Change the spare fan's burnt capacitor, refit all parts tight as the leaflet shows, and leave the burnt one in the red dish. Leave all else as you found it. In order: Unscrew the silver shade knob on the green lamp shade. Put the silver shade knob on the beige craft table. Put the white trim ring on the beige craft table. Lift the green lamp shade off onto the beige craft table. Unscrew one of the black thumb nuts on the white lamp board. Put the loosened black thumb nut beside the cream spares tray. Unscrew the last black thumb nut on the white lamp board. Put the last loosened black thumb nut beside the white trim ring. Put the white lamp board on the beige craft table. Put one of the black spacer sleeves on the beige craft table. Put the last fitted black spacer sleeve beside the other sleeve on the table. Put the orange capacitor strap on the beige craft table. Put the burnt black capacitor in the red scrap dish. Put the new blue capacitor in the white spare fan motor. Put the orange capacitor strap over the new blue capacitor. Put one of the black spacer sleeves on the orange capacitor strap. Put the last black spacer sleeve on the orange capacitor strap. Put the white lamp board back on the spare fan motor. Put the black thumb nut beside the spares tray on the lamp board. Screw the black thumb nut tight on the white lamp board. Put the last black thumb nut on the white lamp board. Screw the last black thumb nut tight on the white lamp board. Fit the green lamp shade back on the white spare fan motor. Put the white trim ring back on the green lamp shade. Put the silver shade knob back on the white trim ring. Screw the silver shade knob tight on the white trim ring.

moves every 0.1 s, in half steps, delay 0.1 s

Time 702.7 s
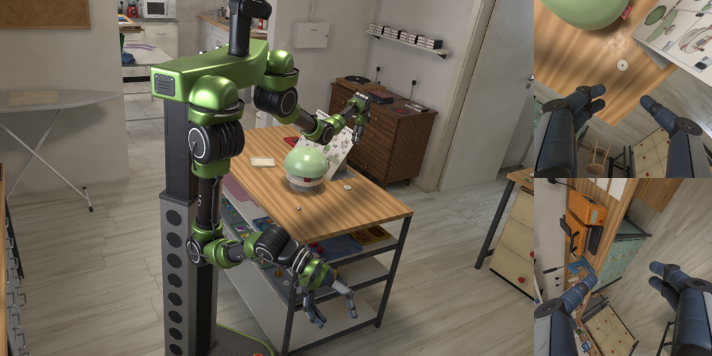C527 R558688444552578466427561530072t500455645i512544647m488544647e469702522 L632696757500600500545500590047t500533646i512468647m488468647e568659679

hold
hold
L496496496
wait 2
L497498497
hold
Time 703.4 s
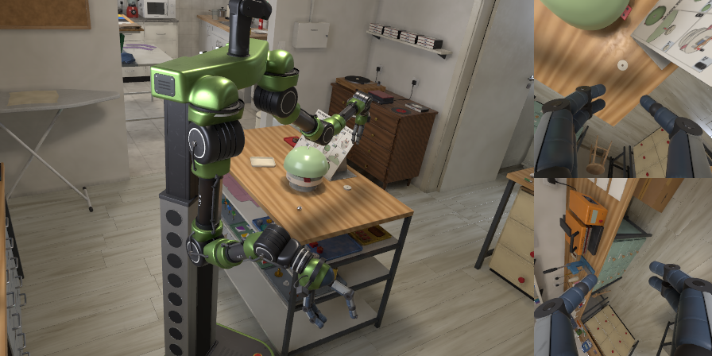C527 R558688444552578466427561530072t500455645i512544647m488544647e469702522 L632696757500600500545500590047t500533646i512468647m488468647e568659678

hold
R496502499 L499500499
R496510499e500510500 L499506499e501506501
R496520499e500522500 L499518499e501518501
R499534499e501536499 L496530499e501534501
R499546499e500546500 L496544499e500544500
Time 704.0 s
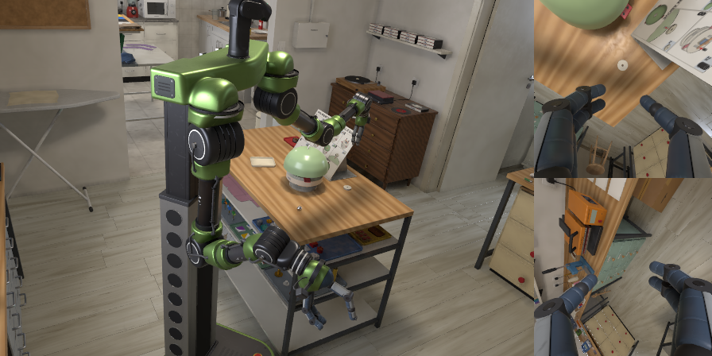C527 R558690444552578466427561530072t500455645i512544647m488544647e469704522 L632698757500600500545500590047t500533646i512468647m488468647e568660678

R499558499e497552503 L496556499e500552500
R496566499e495554506 L497566497e500556500
R496564499e496556504 L499562499e500556500
R496560499e497556503 L499558499e500556500
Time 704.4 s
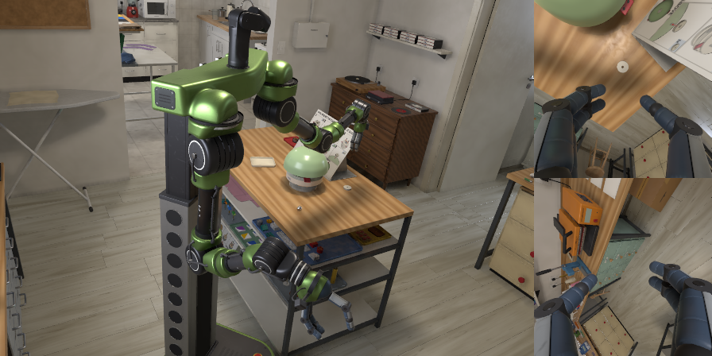C527 R558699444552578466427561530072t500455645i512544647m488544647e469711523 L632707757500600500545500590047t500533646i512468647m488468647e568668678

R499558499e500556500 L496554499e501554501
R499556499e500556500 L496552499e501554501
R499556499e500556500 L496554499e501554501
R496554499e501556499 L499552499e501554501
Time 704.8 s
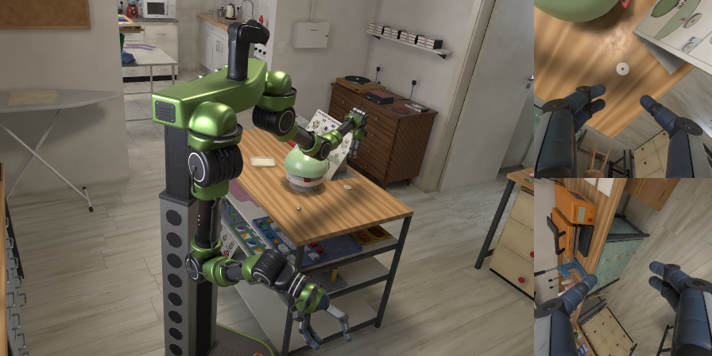C527 R558708444552578466427562530072t500455645i512544647m488544647e468720523 L632716757500600500545500590047t500533646i512468647m488468647e568677678

R496556499e500558500 L499554499e501554501
R496558499e500558500 L499554499e501556501
R499556499e501558499 L496554499e501556501
R499556499e501558499 L496554499e500556500
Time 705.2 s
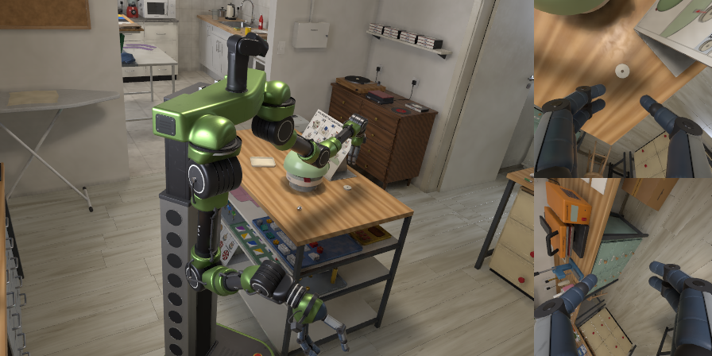C527 R558717444552578465427562530072t500455645i512544647m488544647e468729523 L632725757500600500545500590047t500533646i512468647m488468647e568686678

R499556499e501558499 L496554499e500556500
R496556499e500558500 L497554497e501556501
R496556499e500558500 L499554499e501556501
R496556499e500558500 L499554499e501556501
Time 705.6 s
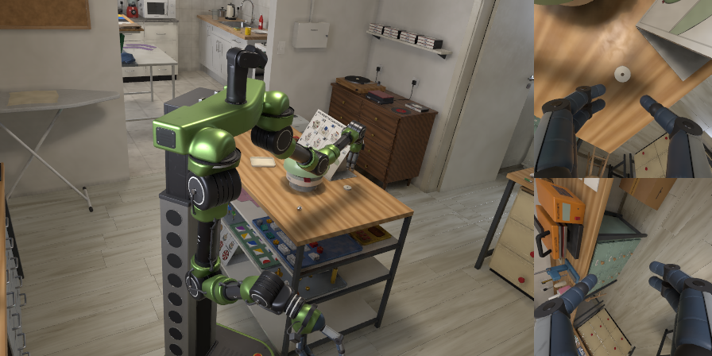C527 R558726444552578466427562530072t500455645i512544647m488544647e468738523 L632734757500600500545500590047t500533646i512468647m488468647e568695678

R499558499e500558500 L499556499e501556501
R499558499e500558500 L497554500e501556501
R499558499e500558500 L496554499e500556500
R497552500e501558499 L496550499e501554501
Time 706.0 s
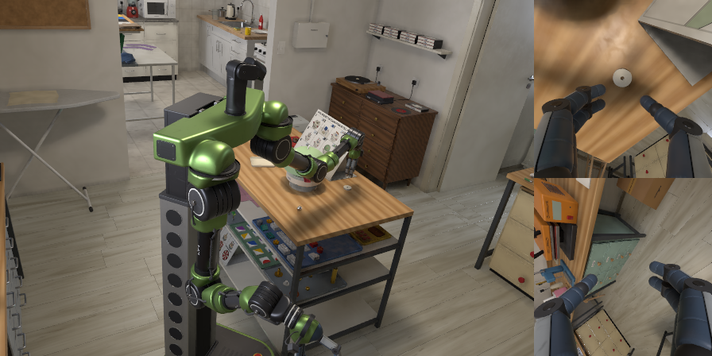C527 R558735444552578465427562530072t500455645i512544647m488544647e468747523 L632743757500600500545500590047t500533646i512468647m488468647e568704678

R497544500e505558494 L497542497e501552501
R497532500e507546493 L499532499e503542503
hold
R497508497
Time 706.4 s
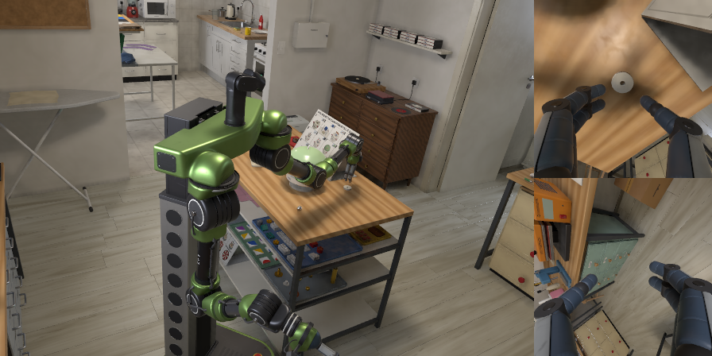C527 R558742444552578465427562530072t500455645i512544647m488544647e469756523 L632750757500600500545500590047t500533646i512468647m488468647e568713678

hold
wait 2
Lt500501500
Lt500506501i500495501m500495501
Lt500519503i500482503m500482503
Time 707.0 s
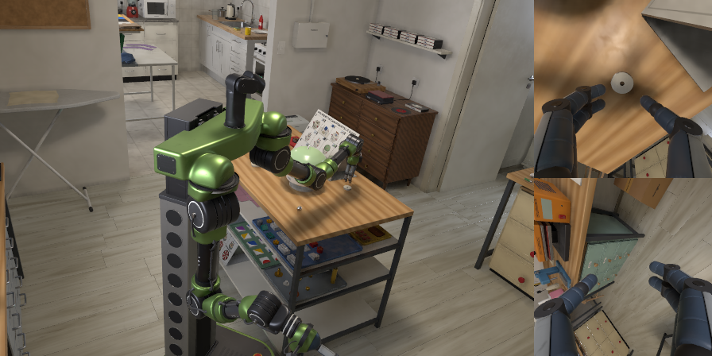C527 R558742444552578465427562530072t500455645i512544647m488544647e469757522 L632751757500600500545500590047t500533646i512468647m488468647e568714678

Lt500528502i500470502m500470502
Lt500534499i500469500m500470500
Li500474497m500475497
Lt500515497m500485497
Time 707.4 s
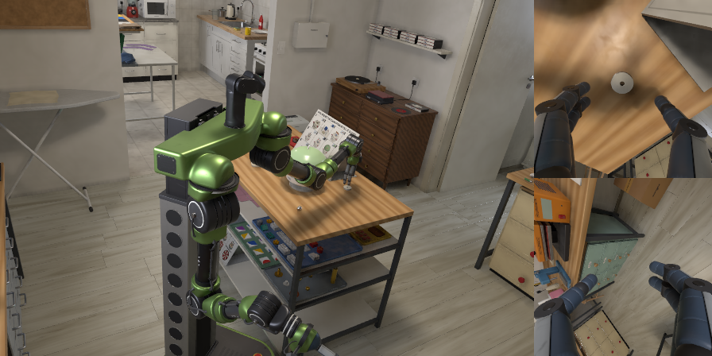C527 R558743444552578466427562530072t500455645i512544647m488544647e469757522 L632751757500600500545500590102t500560649i512441650m488441650e568714678

hold
hold
L496504499500498500500t500497499i500502499m500502499
L496512499t500489500i500511500m500511500
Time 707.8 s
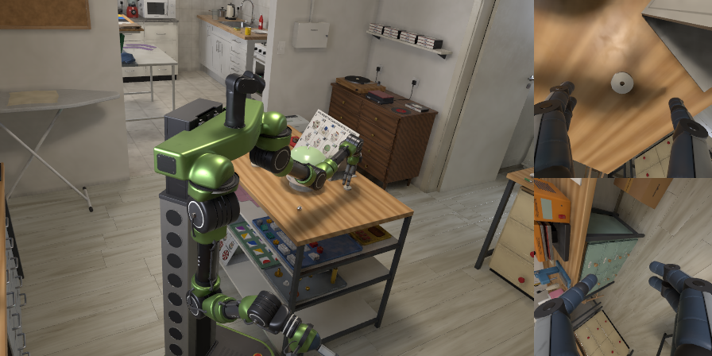C527 R558743444552578466427561530072t500455645i512544647m488544647e469757522 L632751757500600500545500590126t500575646i512427647m488426647e568714678

L496518499t500489500i500511500m500511500
L496522499t500489500i500511500m500511500
L496522499t500489499i500510499m500510499
L496522499t500489499i500510499m500510499
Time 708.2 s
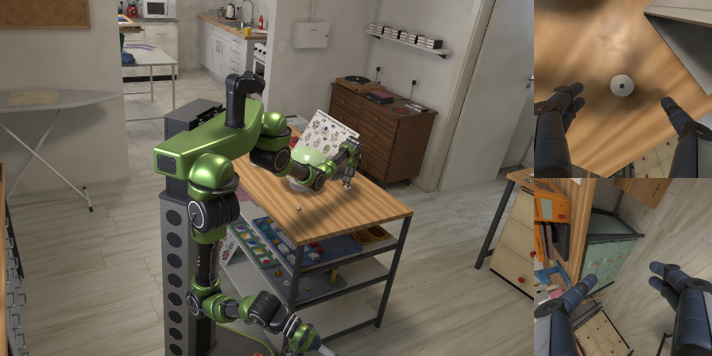C527 R558743444552578466427561530072t500455645i512544647m488544647e469757522 L632754757500600500544500590104t500561646i512440647m488440647e568715678

L496520499t500489500i500511500m500511500
L496520499t500488498i500512498m500512498
L496520499t500487493i500513494m500513494
L496520499t500487489i500513489m500513489
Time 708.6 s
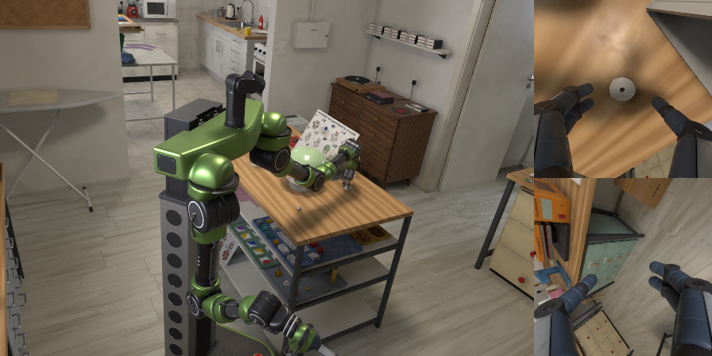C527 R558743444552578466427561530072t500455645i512544647m488544647e469757522 L632758757500600500544500590075t500547645i512454646m488454646e567716678

L496520499t500489491i500508494m500508494
L496520499t500487497i500509498m500509498
L496520499t500497493i500503493m500503493
L496520499t500500494i500502493m500502493
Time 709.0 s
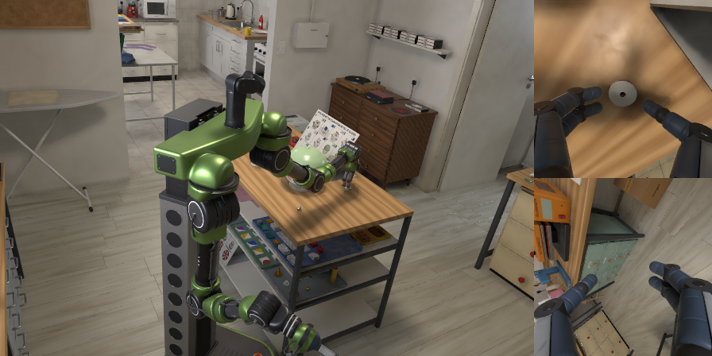C527 R558743444552578466427561530072t500455645i512544647m488544647e469757522 L632761757500600500544500590047t500531635i512467638m488467638e567717677

L496520499i500500494m500500494
L497520500t500493497i500504499m500504499
L497522500t500501500i500500499m500500499
L499522499
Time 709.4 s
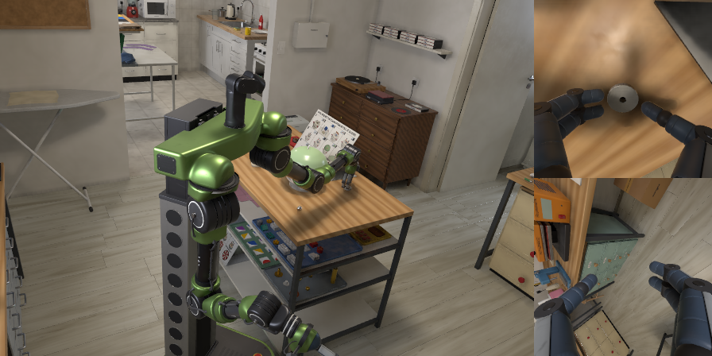C527 R558743444552578466427561530072t500455645i512544647m488544647e469757522 L631765757500600500544500590042t500530629i512470631m488470631e567717677

L497518497
L499514499
L497510497i500499500m500499500
hold
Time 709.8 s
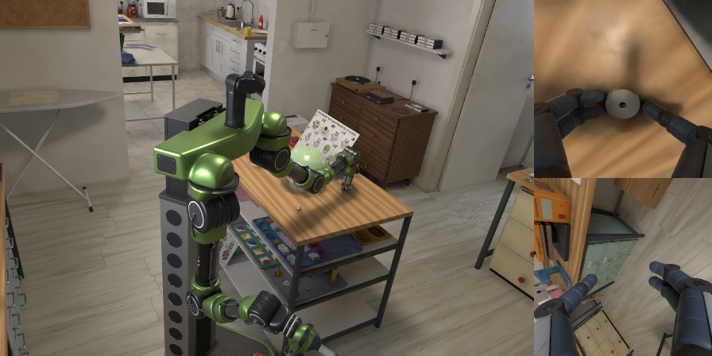C527 R558743444552578466427561530072t500455645i512544647m488544647e469757522 L631768757500600500544500590048t500533630i512468631m488468631e566718677

hold
Lt500496500i500504500m500504500
Lt500495500i500505500m500505500
Lt500495500i500505500m500505500
Lt500495500i500505500m500505500
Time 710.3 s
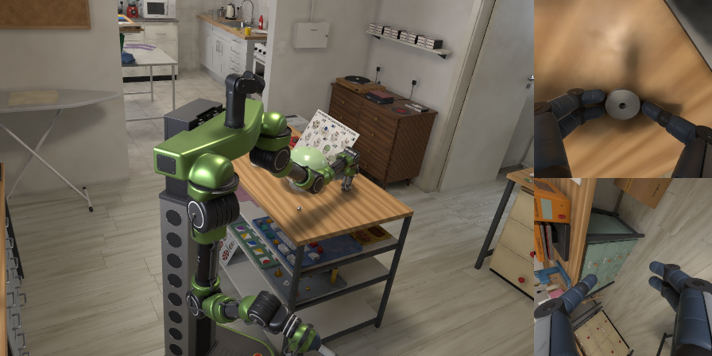C527 R558743444552578466427562530072t500455645i512544647m488544647e469757522 L631768757500600500544500590043t500531629i512471631m488471631e566718677

Lt500495500i500505500m500505500
Lt500501500i500505500m500500499
Lt500498499i500501499m500501499
Lt500496499i500502499m500503499
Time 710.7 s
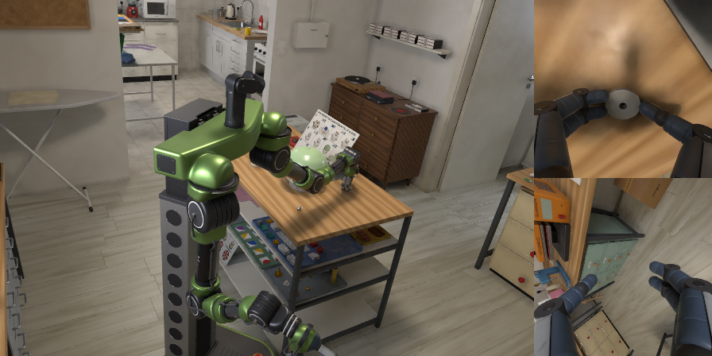C527 R558743444552578466427562530072t500455645i512544647m488544647e469757522 L631768757500600500544500590038t500529629i512475631m488473631e566718677

Lt500495499i500501499
L497496500t500496499
L496488499i500502499
L497478497
L499468499
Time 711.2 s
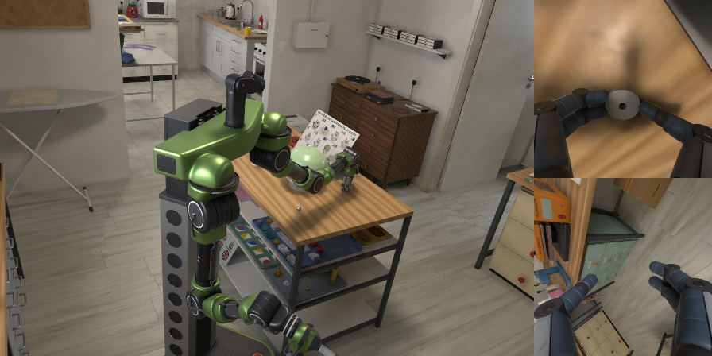C527 R558743444552578466427561530072t500455645i512544647m488544647e469757522 L631768757500600500544500590037t500528629i512474631m488474631e566718677

L499466499
L499470499
L499478499
hold
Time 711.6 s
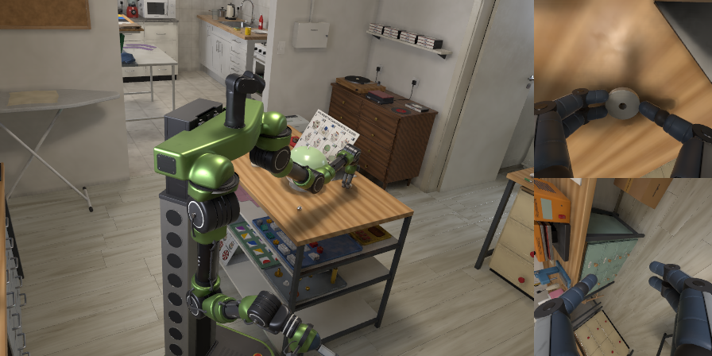C527 R558743444552578466427562530072t500455645i512544647m488544647e469757522 L631764757500600500544500590037t500528629i512474631m488474631e567718677

hold
hold
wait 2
R499496499 L497492500
R499488499e500488500 L497484500e501488499
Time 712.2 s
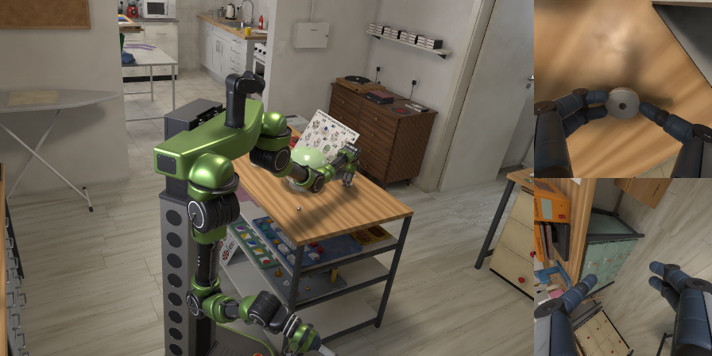C527 R558743444552578466427562530072t500455645i512544647m488544647e469757522 L631762757500600500544500590037t500528629i512474631m488474631e567717677

R499476499e500476500 L497474500e501476499
R497464500e499462501 L497462497e501464499
R496454499e499454501 L497452497e501454499
R496444499e501448499 L497442497e501446499
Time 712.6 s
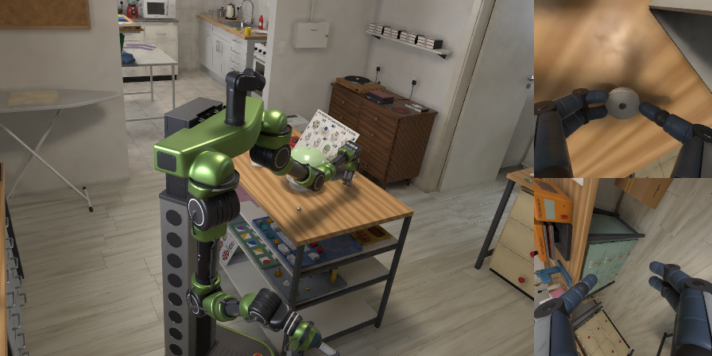C527 R558740444552578465427562530072t500455645i512544647m488544647e469755522 L631759757500600500544500590037t500528629i512474631m488474631e567714677

R497434497e505444494 L497432500e503442500
R499432499e505444494 L497430500e501440501
R499436499e503444497 L497434500e501440501
R497438500e501444499 L499436499e503442500
